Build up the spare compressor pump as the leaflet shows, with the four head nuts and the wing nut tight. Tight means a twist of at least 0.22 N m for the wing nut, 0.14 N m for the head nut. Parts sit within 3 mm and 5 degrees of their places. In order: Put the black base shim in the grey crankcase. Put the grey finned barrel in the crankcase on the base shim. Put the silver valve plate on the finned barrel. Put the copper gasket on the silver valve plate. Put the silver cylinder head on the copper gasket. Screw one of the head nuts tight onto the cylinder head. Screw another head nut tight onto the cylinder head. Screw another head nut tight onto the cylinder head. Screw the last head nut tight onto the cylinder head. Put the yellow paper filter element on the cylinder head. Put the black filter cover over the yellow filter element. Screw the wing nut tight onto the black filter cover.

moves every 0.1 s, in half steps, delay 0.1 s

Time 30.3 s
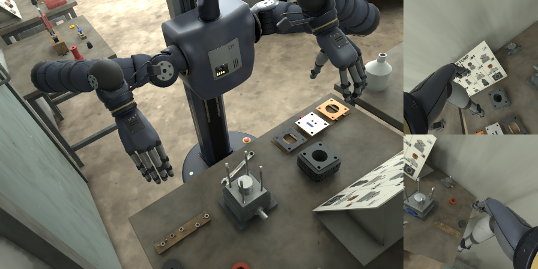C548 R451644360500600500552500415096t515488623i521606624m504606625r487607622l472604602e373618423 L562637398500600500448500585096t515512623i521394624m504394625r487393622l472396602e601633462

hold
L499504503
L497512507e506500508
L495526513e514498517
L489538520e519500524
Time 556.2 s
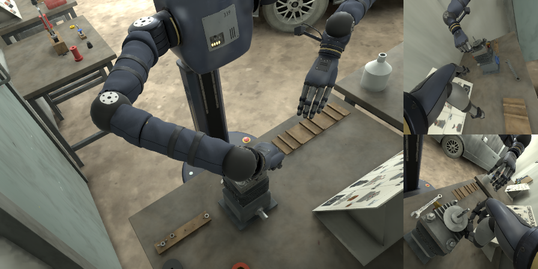C548 R515677367505600507555492583004t517533606i519559607m507545563r490543556l478542551e432615374 L555666416486598487550518585096t515514622i521391623m504391624r487391621l472393600e621624507

R501500502500462500500m500500501r500500501l500500501
R499502503498462501500i499501500m500499504r500499504l501498503
R498502501498462501500i499501501m500500506r500498505l501498505
R500500500500462500500m500500506r500499505
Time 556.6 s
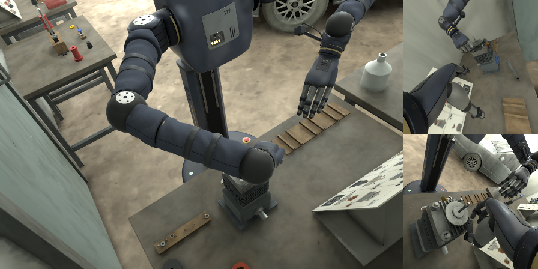C548 R515677368503600507529492595007t517530606i518562607m507544566r491542558l478541553e441615373 L555666416486598487550518585096t515514622i521391623m504391624r487391621l472393600e621623507

R501500502501462502500m500499505r500499505l501499504
R501500502500462500500i500501500m500499504r500499504l500499503e546496503
R500500500500462500500t501500501m500499503r499500503l500499503
R498498501498462501500
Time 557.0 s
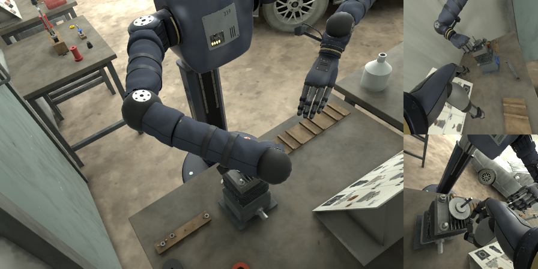C548 R515677368501600508501492600008t517530606i518563608m507543572r491540564l478539558e449616373 L555666416486598487550518585096t515514622i521391623m504391624r487391621l472393600e621623507

R498500501498462501500m500500501r500500501
R498500501500464500500
R499500503501478502500m500500501
hold
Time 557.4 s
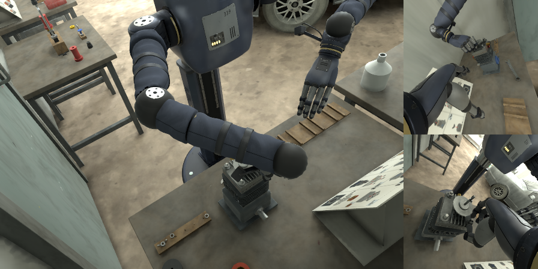C548 R514677368499600508474492596008t518530607i518564608m507543573r490540566l478539559e457616374 L555666416486598487550518585096t515514622i521391623m504391624r487391621l472393600e621623507

R500500500
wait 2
Rt500502499i500498499
Rt500508496i501493497m500500498r500500498l501501499
R502500499t500503498i500498499m500501500r499500500l501500500
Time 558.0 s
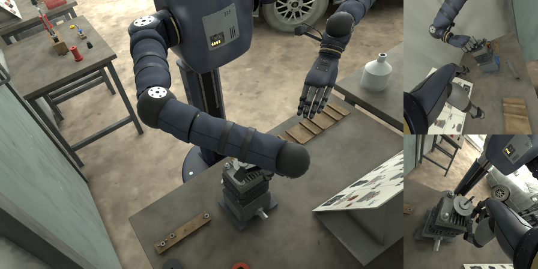C548 R514677368498600508473492596008t518530607i518564608m507543574r490540566l478539559e458616374 L555666416486598487550518585096t515514622i521391623m504391624r487391621l472393600e621623507

Rt500508497i501493497m500500498r500500498l500500498
Rt501513494i502490495m500500497r500500497l500500497
R499500503t501511495i502491495l501500497
Rt501509497i501492497m500500497r500500497l501501497
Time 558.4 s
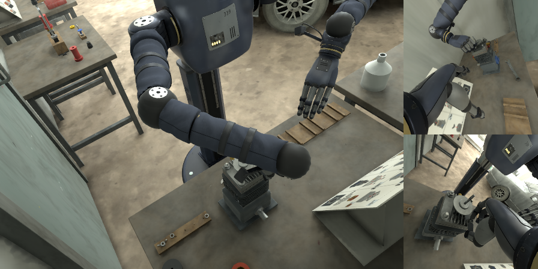C548 R515677368498600508473492596001t518535605i518559606m507543572r490540563l479539557e458616375 L555666416486598487550518585096t515514622i521391623m504391624r487391621l472393600e621623507

Rt501506498i501494498m500500497r500500497
Rt500505498i500496498m500500497l500500498
Rt500503499i500498499m500500497r500501497l500500498
Rt500502499i500499499m500500497l500500498
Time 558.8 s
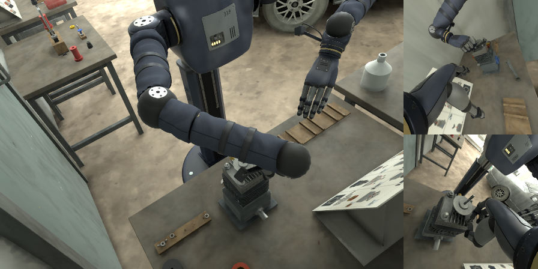C548 R515677368498600508473492596001t518535606i518559607m507543567r490540560l479540554e458616375 L555666416486598487550518585096t515514622i521391623m504391624r487391621l472393600e621623507

Rt500501500i500500499m500501498l500501499
Ri500501500m500501500r499501500
Rt501506497i501496498m500500502r500501502l500500502
R499504503t501510495i502492496
R499506503
R498508501t501511495i501491496
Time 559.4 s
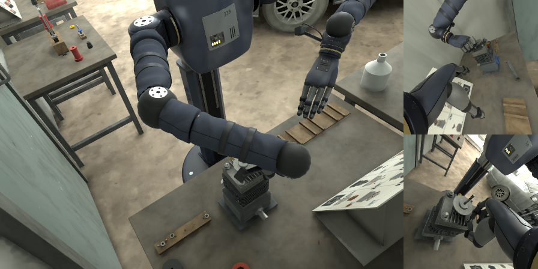C548 R515677368498600508473492596001t518535605i519559606m507544567r490542560l478540554e458616375 L555666416486598487550518585096t515514622i521391623m504391624r487391621l472393600e621623507

Rt501512495i501490496
hold
Rt501513494i502489495
R498508501500500500500
Rt501514493i502488494r499500499l500500499
R498508501500506500500
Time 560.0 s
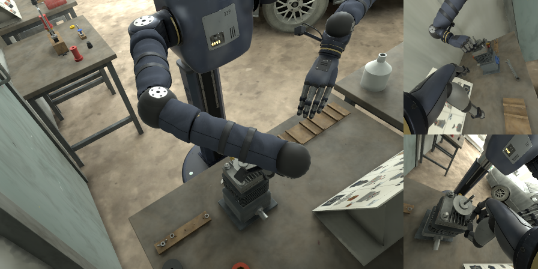C548 R515677368498600508473492596001t518535605i518559606m507544567r490542560l478540554e458616375 L555666416486598487550518585096t515514622i521391623m504391624r487391621l472393600e621623507

R498510501500514500500t501515492i502487493m500501499e487498499
R499510503500520500500
R498508501500522500500t501516492i500486492
R496510501500520500500t501518491m500500499r500501499
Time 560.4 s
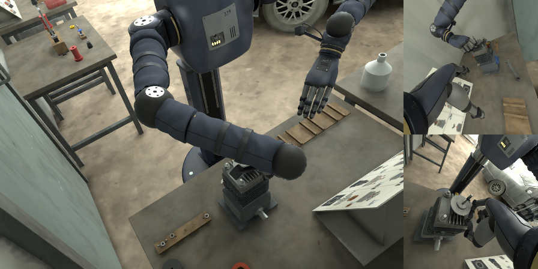C548 R516677368499600507485492599001t519535605i526557607m507545566r490541559l477540553e456616374 L555666416486598487549518585096t515514622i521391623m504391624r487391621l472393600e621623507

R496512501501518497500i497488493l501501499
R498514501502520499500i500487493
R501514502500520500500t505516492i502486492r500500499
R501514502500522500500i503485491m499500499
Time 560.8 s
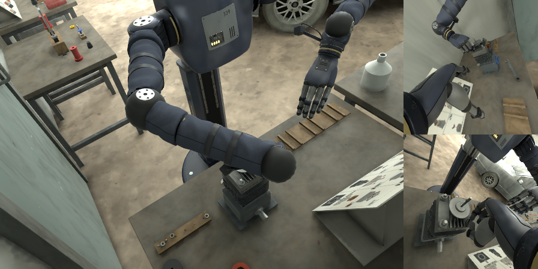C548 R515677368500600508500492600000t515538604i519556606m507544565r490542558l477541553e452616374 L555666416486598487550518585096t515514622i521391623m504391624r487391621l472393600e621623507

R499514503502522499500t505517491
R498514501502522499500e477500499
R499514503501522502500t505518490i503484490m500500499r499501499l501500499
R499514503501522502500
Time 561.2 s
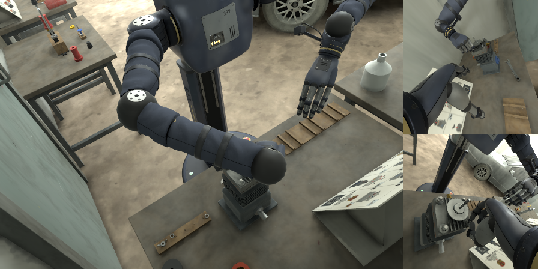C548 R515676367502600508516492598000t515538604i519556606m506545565r490542558l477541553e447616373 L555665416486598487550518585096t515514622i521391623m504391624r487391621l472393600e621623507

R498514504500522500500t505519489i503483489
R498516504500522500500
R499516503501522502500t506520488i504482488m500500499r500501499
R499516503501522502500
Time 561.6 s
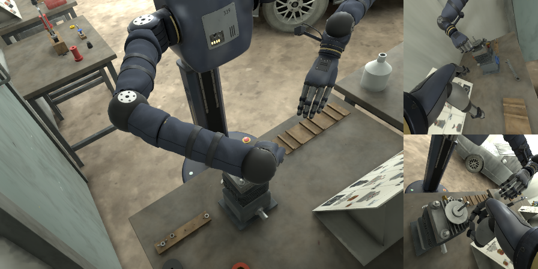C548 R515676367503600507531492595000t514538604i519556606m507545564r490542557l477541552e442615373 L555666416486598487550518585096t515514622i521391623m504391624r487391621l472393600e621623507

R499516503500522500500
R499516503500522500500
R499516503501524502500e477498502 Le501500502
R498514501501524502500
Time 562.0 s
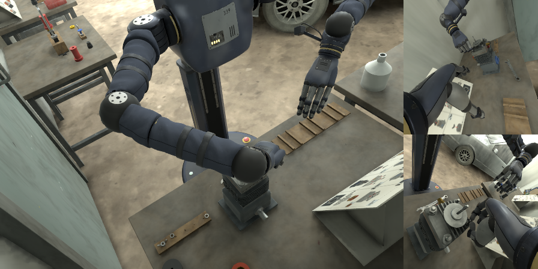C548 R515676367504600506546492588000t513538604i519556606m507545563r490543557l477541552e437615373 L555666416486598487550518585096t515514622i521391623m504391624r487391621l472393600e621623507

R498514501500522500500
R499514503500522500500
R499516503500522500500
R499516503501518502500
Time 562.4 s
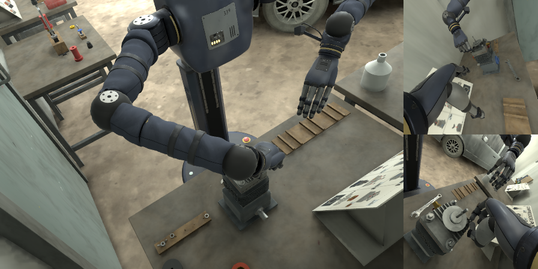C548 R515676367505600506560492580000t513538604i519555606m507545563r490543556l477541552e432614374 L555666416486598487550518585096t515514622i521391623m504391624r487391621l472393600e621623507

hold
hold
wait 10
R499512503t506517490i503484489l501501499
R499508503500498500500t502508496i501493496l501500500
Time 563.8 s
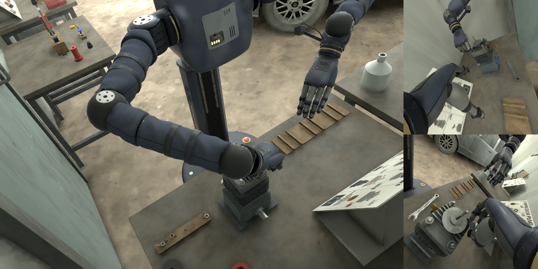C548 R515676367505600506565492576000t513538604i519556606m507544563r490543556l477541552e430614374 L555666416486598487550518585096t515514622i521391623m504391624r487391621l472393600e621623507

R499508503500484500500t500499500i499500500l500499500
R499508503500470500500t500498500i500502500l500499500e531504496 Le501500502
R499508503501464502500t500496501i500503500
R501506502500462500500t499495502i499505501l501500500
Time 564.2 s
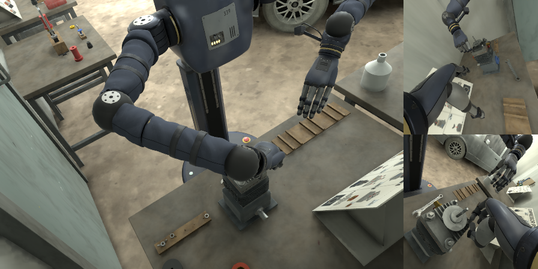C548 R515677367505600506553492585000t513537603i519556605m507545563r490543556l476541552e433615374 L555666416486598487550518585096t515514622i521391623m504391624r487391621l472393600e621623507

R501506502500462500500t502493504i499506502m500499504r500499504l502499503
R500506500500462500500t503494503i499505502m500499507r500498506l502499505
R500506500500462500500t503495503m500499507r500497507l502499505e546500500 Le500498500
R498506501501462502500t503495503m500500506r500498504l502499503
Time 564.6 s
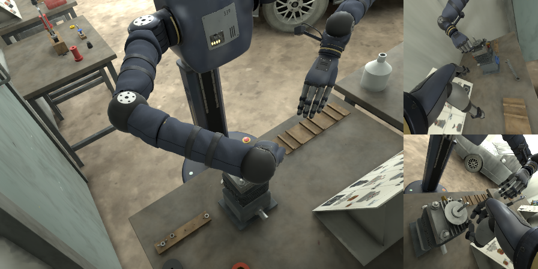C548 R515677368503600507527492596004t515533604i518562607m507543568r490541561l478539555e441616373 L555666416486598487550518585096t515514622i521391623m504391624r487391621l472393600e621623507

R498506501501462502500t503495503i500501500m500500504r500499503l501499502
R498506501500462500500t503495503l500500502
R497506499500462500500t502495504m500500502r500500502
R499508498498462501500t502495504
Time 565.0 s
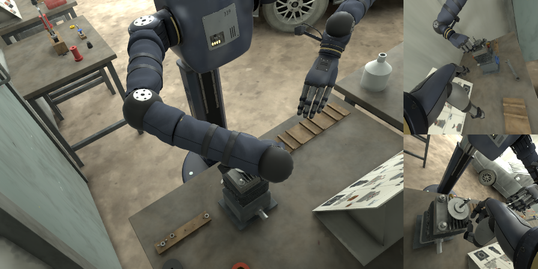C548 R515676368501600508499492600006t518532605i518564607m507543573r490540565l479539559e450616373 L555666416486598487550518585096t515514622i521391623m504391624r487391621l472393600e621622507

R500506500500462500500t500497502e542496505
R501500502500464500500t499501499
R501498502500478500500t499502498
Rt499502499
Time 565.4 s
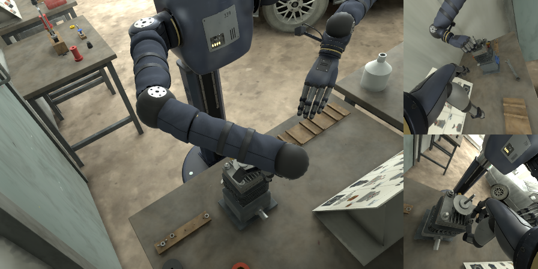C548 R515677368499600508473492596010t518528607i518564607m507543574r490540566l478539559e458616374 L555666416486598487550518585096t515514622i521391623m504391624r487391621l472393600e621623507

R497500499
hold
hold
hold
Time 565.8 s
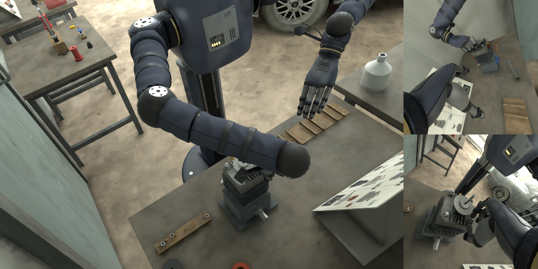C548 R515677368499600508472492596008t518530607i518564607m507543574r490540566l478539559e458616375 L555666416486598487550518585096t515514622i521391623m504391624r487391621l472393600e621623507

Rt500504500i500497501
R499500498t500503499i500498499
R498498497t501510495i502491495m500500497r500501498l501500499
Rt500502498i500496498m499500500r500501500l501500500
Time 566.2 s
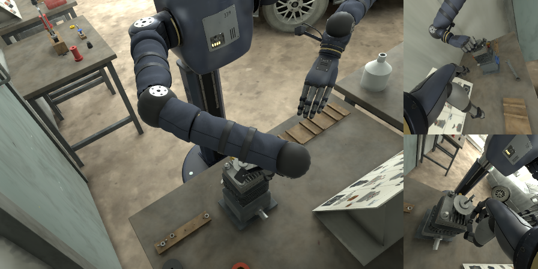C548 R515677368499600508472492596004t518533606i518561607m507543574r490540566l478539559e458616375 L555666416486598487550518585096t515514622i521391623m504391624r487391621l472393600e621623507

Rt500507497i501492497m500500498r500501498l500501499
Rt501511495i502488495m500500497r500500497l500500497
Rt501510496i502490495l501500497
R500502500t501509496i502490495m500500497r499500497l501501498
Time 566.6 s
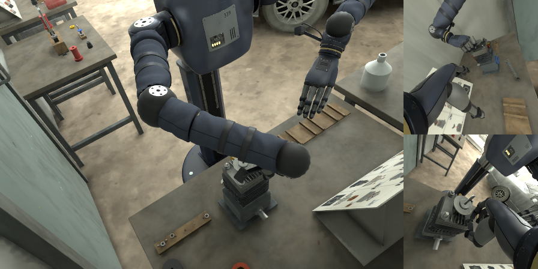C548 R515677368499600508472492596001t518535605i518559607m506543571r491541563l479539557e458616375 L555666416486598487550518585096t515514622i521391623m504391624r487391621l472393600e621623507

Rt501506497i502492496m500500497r499500497l501501498
Rt500504498i501494497m500500497l500500498
Rt500502499i500496498m500500497r500501497l500500498
Rt500501500i500497499m500500497l500500498
Rt499500500i500498499m500501498l500501499
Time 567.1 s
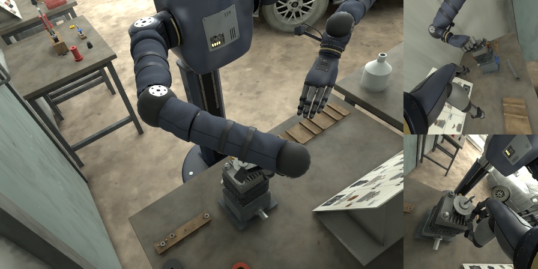C548 R515677368499600508472492596001t518535605i519559607m507543567r490541559l479540554e458615375 L555666416486598487550518585096t515514622i521391623m504391624r487391621l472393600e621623507

Rt500502499i501496498m500501501r500501501l500500501
R498508501t501509496i502490495m500500502
R498512501t502517490i503483489
R498514501t503522487i505479486m500500499r500500499l500501499
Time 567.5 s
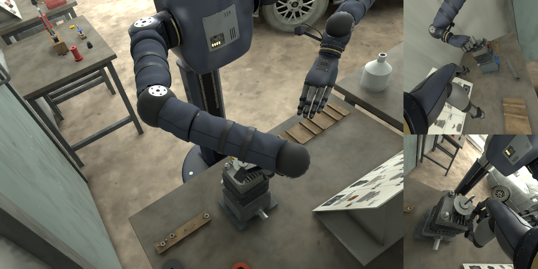C548 R515677368499600508472492596001t518534605i519559607m507544566r490542559l478540554e458616375 L555666416486598487550518585096t515514622i521391623m504391624r487391621l472393600e621623507

R498516501499498503500m500501498r500501498l500501498
R498518501i504479486m500501497r500501497
R499520503l500501498
hold
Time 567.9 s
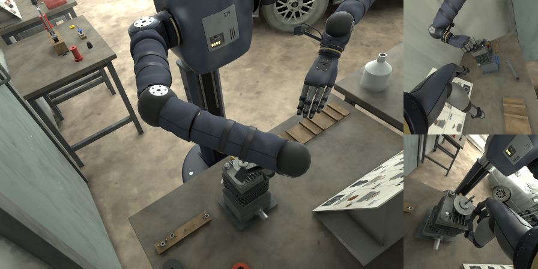C548 R515677368498600507471493596002t518535605i518559607m507545564r490543557l478541552e459616375 L555666416486598487550518585096t515514622i521391623m504391624r487391621l472393600e621623507

hold
R498520501503510501500
R498520501503520501500
R500518500500524500500
R500518500500522500500
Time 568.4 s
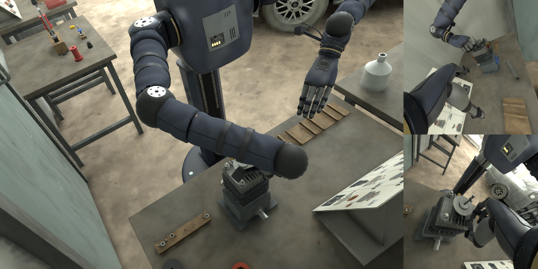C548 R515677368499600508478492597002t518535605i518559607m507545563r490543556l478542551e457616374 L555666416486598487550518585096t515514622i521391623m504391624r487391621l472393600e621623507

R500518500501514502500
hold
hold
R501518502501506502500
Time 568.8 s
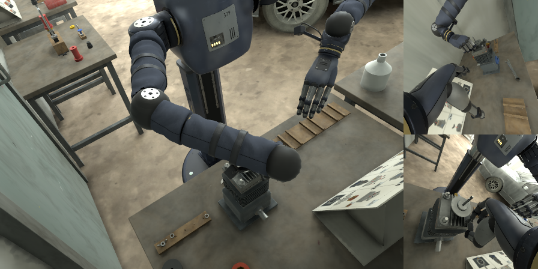C548 R515677368500600508489492599002t518535605i518559607m507545563r490543556l478542551e454617374 L555666416486598487550518585096t515514622i521391623m504391624r487391621l472393600e621623507

R501518502501514502500
R500518500500516500500e484502499
R500518500500516500500
R500518500501510502500
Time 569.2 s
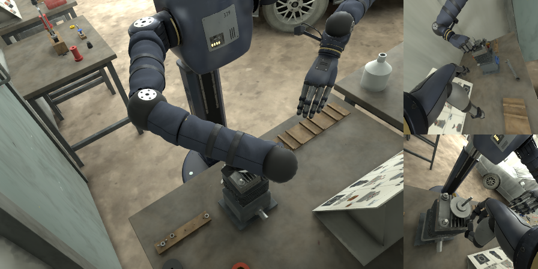C548 R515677368500600508496492600002t518535605i518559607m507545563r490543556l478542551e452616374 L555665416486598487550518585096t515514622i521391623m504391624r487391621l472393600e621623507

hold
hold
R501518502500508500500
R501518502500514500500
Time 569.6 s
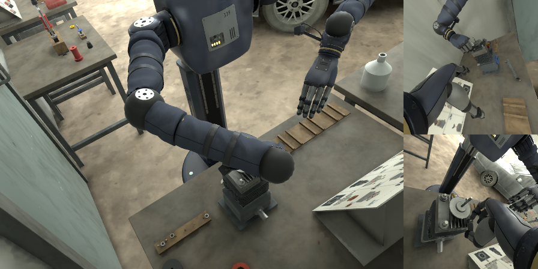C548 R515677368501600508500492600002t518535605i518559607m507545563r490543556l478542551e451616374 L555666416486598487550518585096t515514622i521391623m504391624r487391621l472393600e621623507

R500518500501516502500
R500520500501516502500
hold
R500518500501504502500
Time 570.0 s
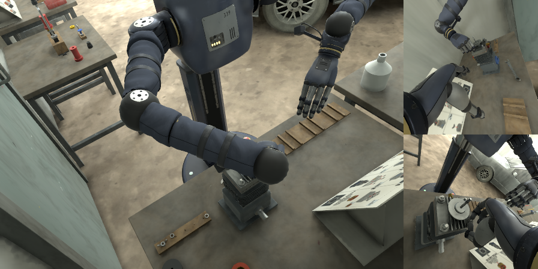C548 R515677368502600507511493599002t518535605i518559607m507545563r490543556l478542551e448616373 L555666416486598487550518585096t515514622i521391623m504391624r487391621l472393600e621623507

hold
hold
hold
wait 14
R500520500501510502500
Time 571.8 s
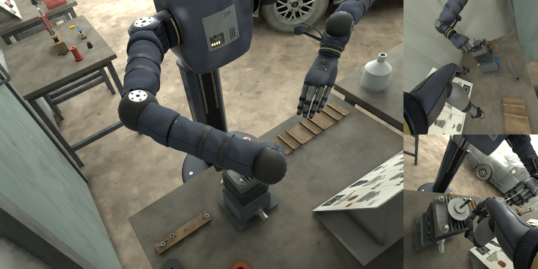C548 R515677368502600508513492599002t518535605i518559607m507545563r490543556l478542551e447616373 L555665416486598487550518585096t515514622i521391623m504391624r487391621l472393600e621623507

R500520500501520502500
R498518501500524500500e473502499
R498518501500522500500
R498518501501514502500
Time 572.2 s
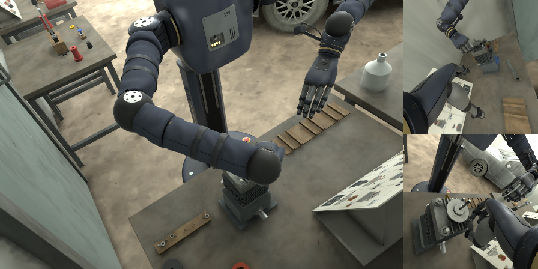C548 R515677367503600507524492597002t518535605i518559607m507545563r490543556l478542551e444616373 L555666416486598487550518585096t515514622i521391623m504391624r487391621l472393600e621623507

hold
hold
R500518500501512502500
R500520500501520502500
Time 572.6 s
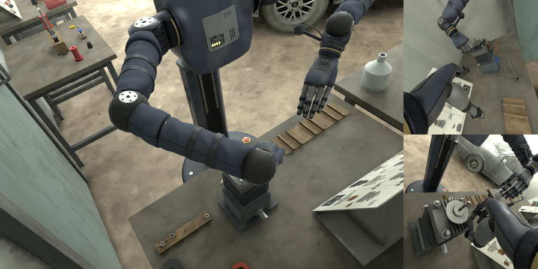C548 R515677367503600507529492595002t518535605i518559607m507545563r490543556l478542551e442616373 L555666416486598487550518585096t515514622i521391623m504391624r487391621l472393600e621623507

R500520500500524500500
R500520500500522500500
R500520500501514502500
hold
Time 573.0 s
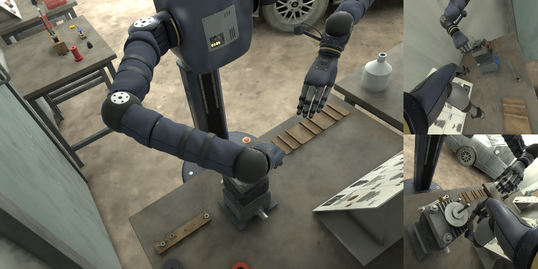C548 R515677367504600506543492590002t518535605i518559607m507545563r490543556l478542551e437616373 L555665416486598487550518585096t515514622i521391623m504391624r487391621l472393600e621623507

hold
R500520500501510502500e491500501
R500520500501518502500
R500518500500520500500
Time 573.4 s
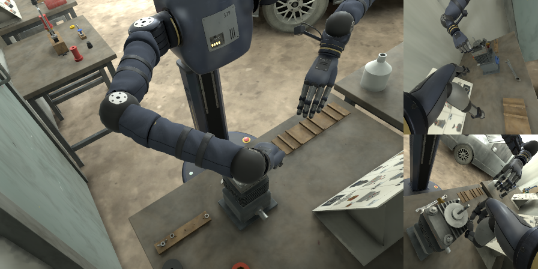C548 R515677367504600507547492588002t518535605i518559607m507545563r490543556l478542551e436615373 L555665416486598487550518585096t515514622i521391623m504391624r487391621l472393600e621623507

R500518500500518500500
R500518500501512502500
hold
hold
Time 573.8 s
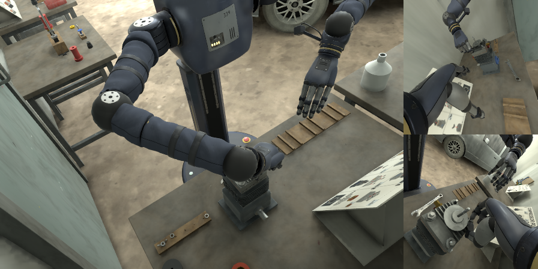C548 R515677367505600506557492582002t517535605i518559607m507545563r490543556l478542551e432615374 L555665416486598487550518585096t515514622i521391623m504391624r487391621l472393600e621623507

R500518500501508502500
R500518500501514502500
R500518500500518500500
R503518501500516500500
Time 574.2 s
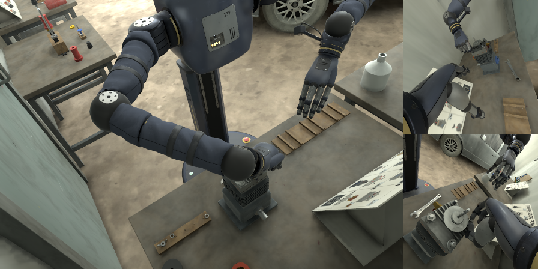C548 R515677367505600506561492579002t516535605i518559607m507545563r490543556l478542551e431615374 L555665416486598487550518585096t515514622i521391623m504391624r487391621l472393600e621623507

R503518501501510502500
hold
hold
hold
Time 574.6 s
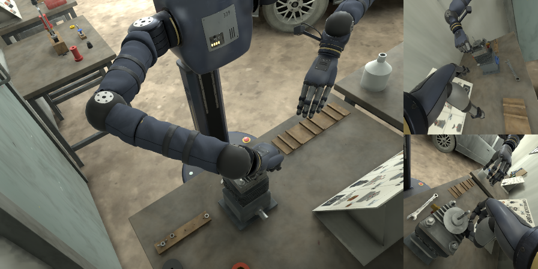C548 R515677367506600505567492574002t516535605i518559608m507545563r490543556l478542551e429615374 L555665416486598487550518585096t515514622i521391623m504391624r487391621l472393600e621623507

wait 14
R501516502501504502500
R501514502501508502500
R503514501500508500500e494496502
R503512501500508500500
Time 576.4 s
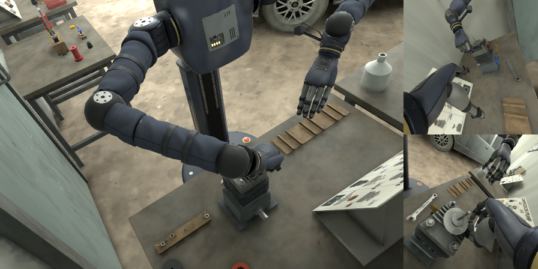C548 R515677367506600505569492572002t516535605i518559608m507545563r490543556l478542551e428615375 L555666416486598487550518585096t515514622i521391623m504391624r487391621l472393600e621623507

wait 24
R504510502
R504508502
hold
R501506502
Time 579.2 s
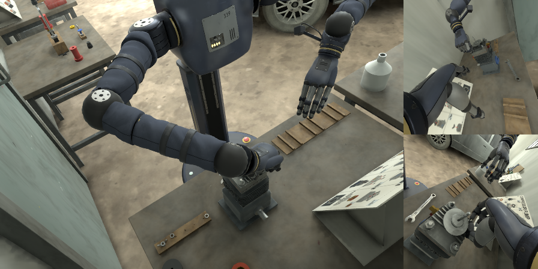C548 R515677367506600505571492570002t516535605i518559608m507545563r490543556l478542551e427614375 L555666416486598487550518585096t515514622i521391623m504391624r487391621l472393600e621623507

hold
hold
hold
hold
hold
hold
hold
hold
hold
hold
hold
hold
hold
hold
hold
hold
hold
hold
R502506503
hold
R502504503
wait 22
R500500500
hold
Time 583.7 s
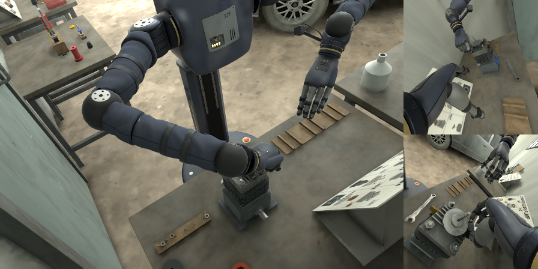C548 R515677367506600505571492570002t516535605i518559608m507545563r490543556l478542551e427613375 L555666416486598487550518585096t515514622i521391623m504391624r487391621l472393600e621623507

Rt506522486i505478484m500500499
hold
Rt505519489i504482488
Rt501507496i501492496
Rt500499500i500501500m500500501
Rt500498500i500502500
Rt500496500i500504500
